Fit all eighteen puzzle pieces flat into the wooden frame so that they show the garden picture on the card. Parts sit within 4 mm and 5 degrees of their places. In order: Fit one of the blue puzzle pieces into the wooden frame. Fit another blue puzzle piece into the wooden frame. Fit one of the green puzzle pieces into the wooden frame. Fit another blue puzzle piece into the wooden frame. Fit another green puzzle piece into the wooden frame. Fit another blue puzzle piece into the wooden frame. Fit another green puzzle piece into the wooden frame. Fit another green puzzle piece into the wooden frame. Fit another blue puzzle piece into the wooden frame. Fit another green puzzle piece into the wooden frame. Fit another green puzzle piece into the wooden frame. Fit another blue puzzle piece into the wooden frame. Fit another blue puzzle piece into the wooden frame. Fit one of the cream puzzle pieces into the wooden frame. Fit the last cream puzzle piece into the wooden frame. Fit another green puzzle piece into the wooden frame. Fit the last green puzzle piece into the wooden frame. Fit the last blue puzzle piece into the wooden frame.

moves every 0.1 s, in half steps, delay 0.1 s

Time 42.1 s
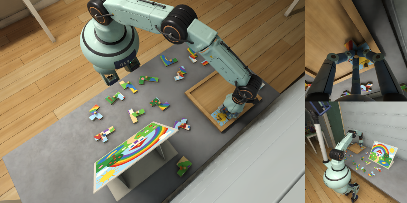C565 R588722342499600500452500412008t500488646i511506646m490505646e521624385

R496502499500498500500
R496504499
hold
hold
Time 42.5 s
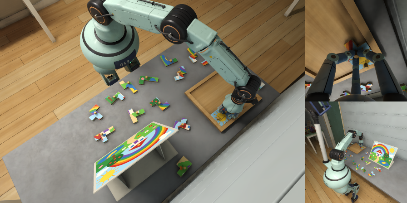C565 R587722342499600501452500412007t500488646i511506646m490505646e521623385

hold
R501500498
hold
R501500498
hold
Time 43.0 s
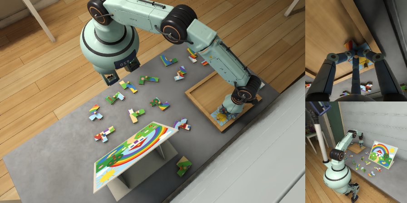C565 R587722342499600501452500412007t500488646i511506646m490505646e521624385

hold
Ri495498498m505497498
Rt500502499i498499499m502499499
Rt500499500i501500500m499500500
Rt500497500i502501500m498501500
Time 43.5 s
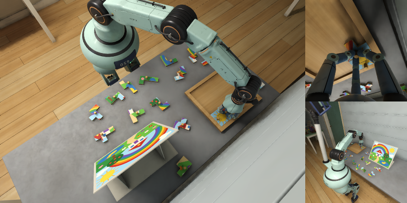C565 R587722342499600500452500412008t500488646i511506647m489505647e521624385

Rt500495500i504502500m496502500
Rt500492500i507504500m493505500
Rt500494500i505503500
Rm496503500
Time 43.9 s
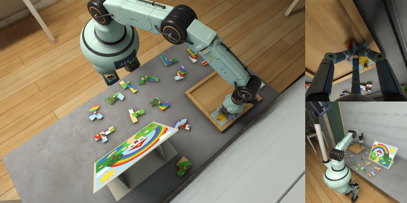C565 R587722342499600500452500412021t500481646i516509647m484508647e521624385

Ri501501500
hold
hold
R501488498
R501474498
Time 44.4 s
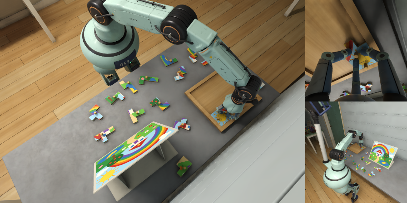C565 R587722342499600501452500412026t500479646i518510647m482510647e521624385

R502466501499496502500
R499464502499490502500
R492468494497482503500
R481474485495474506500
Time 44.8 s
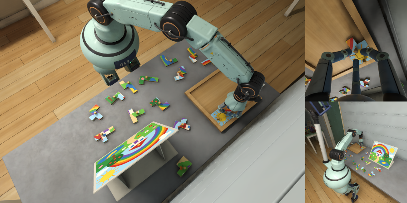C565 R587715341499600499457499410026t500479646i518510647m482510647e520619386

R469482478492470507500
R462488474492468507500
R461494472494468508500
R461498469495470509500
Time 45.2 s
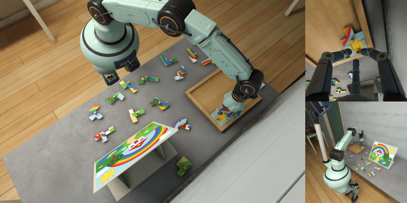C565 R580711336495600493479493402026t500479646i518510647m482510647e517613385

R458500463495468509500
R453500460494468508500
R450502457494468511500
R448500456494468511500
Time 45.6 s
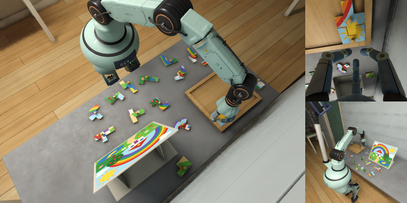C565 R570711328491599488504488401026t500479646i518510647m482510647e513610382

R448502456494470511500
R450500457496470512500
R450500457496470512500
R453502460496470512500
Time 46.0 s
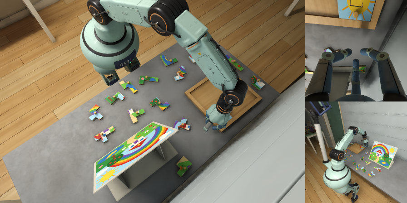C565 R559711318486597481529486405026t500479646i518510647m482510647e509608379

R457504461497470513500
R463504466497470513500
R468504469497470513500
R472502475498472512500
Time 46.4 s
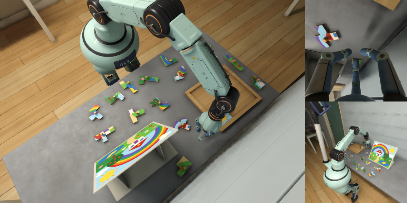C565 R550712309482595476551488415026t500479646i518510647m482510647e507608376

R481502482498480509500
R488500490498488506500
R494500495499494504500
hold
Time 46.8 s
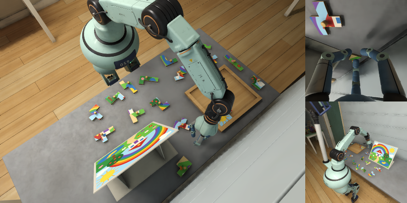C565 R546712306480594472563490423026t500479646i518510647m482510647e506607376

hold
hold
R497502495t500504501i495498500m505498500
R492506488
R485508477t500505500i495497500m505497500
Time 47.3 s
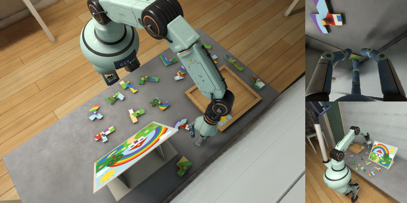C565 R545712305480594472563491423022t500481647i516510647m484509647e505608375

R479508468t500506500i495497500m505497500
R476510460t500506500i495497500m505497500
R473512457t500505500i495497500m505497500
R473514457t500506500i495497500m505497500
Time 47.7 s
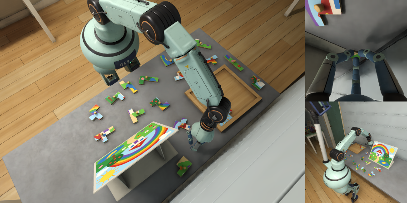C565 R540714298480594472563491423008t500488647i510506647m489506647e503612371

R474512459t500506500i495497500m505497500
R479514465t500506500i495497500m505497500
R481514472t500504498i495497497m506497497
R485516477t500508496i490494494m510494494
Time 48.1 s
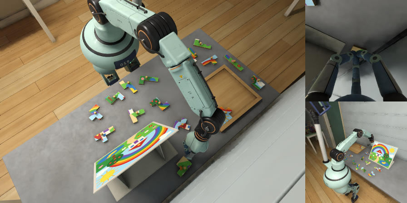C565 R535717289480594472563491423000t500493648i507504648m493504648e501617366

R489516481t500507496i491495495m509495495
R491516485t500508496i490494494m510494494
R494516488i490494495
R496514489
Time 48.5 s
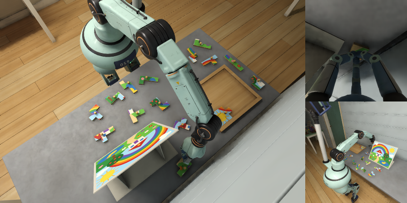C565 R533721285480594472563491423000t500493647i506504647m494504648e500621364

R498510493
hold
hold
R500500500
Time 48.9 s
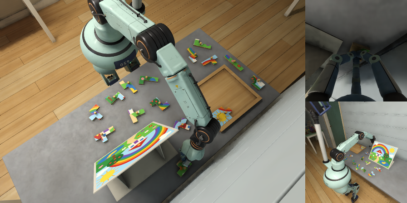C565 R532723284480594472563491423000t500493647i506504648m494504648e500623364

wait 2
R500504500
R500510500
R500512497
R500510497
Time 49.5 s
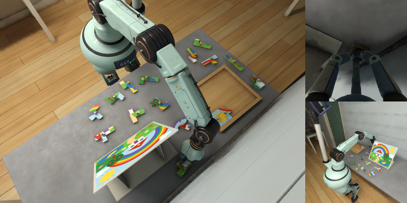C565 R533724284480594472563490423000t500493647i506503648m494504648e500624364

R500500500
hold
hold
hold
hold
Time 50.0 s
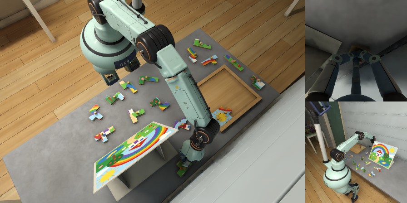C565 R533724284480594472563491423000t500493647i506504648m494504648e500624364

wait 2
R500502503
R502502504
R507502508
R510502513
R513502518
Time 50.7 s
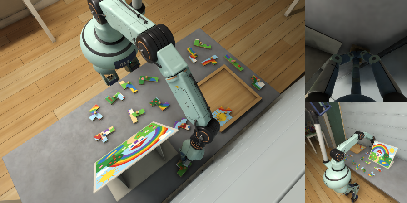C565 R533724285480594472563490423000t500493647i505504648m494504648e501623364

R517502521
R520502523
R518500525
R518500525
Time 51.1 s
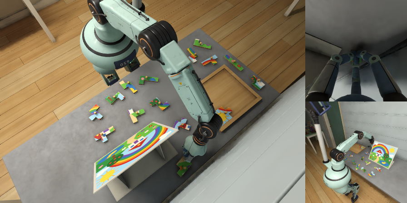C565 R537724290480594472563490423000t500493647i506504648m494504648e503621367

R520502526
R520502526
R520502526
R520502526
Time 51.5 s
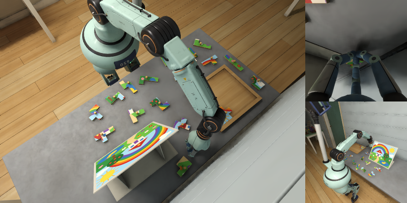C565 R541725296480594472563490423000t500493647i506504648m494504648e506620369

R518502525
R520502526
R520504526
R518504525
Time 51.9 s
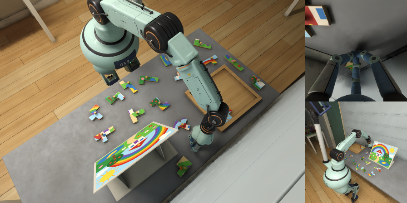C565 R546725302480594472563490423000t500493647i506504648m494504648e508619372

R518502525
R518502525
R515502523
R513502518
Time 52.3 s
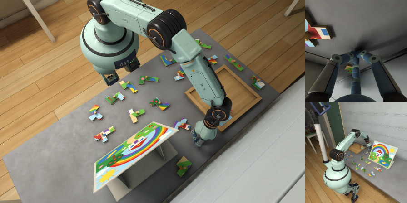C565 R550726307480594472563490423000t500493647i506504648m494504648e510618374

R512502514
R507504508
R503504505
hold
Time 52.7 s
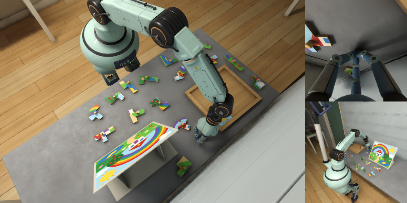C565 R551727310480594472563490423000t500493647i506504648m494504648e511618375

hold
hold
R497492497
R495484496
R495480493
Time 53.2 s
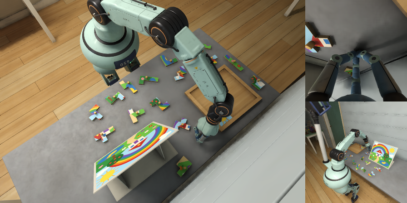C565 R551725310480594472563490423000t500493647i506504648m494504648e511617376

R492480491
R487484482
R481490472
R472494462
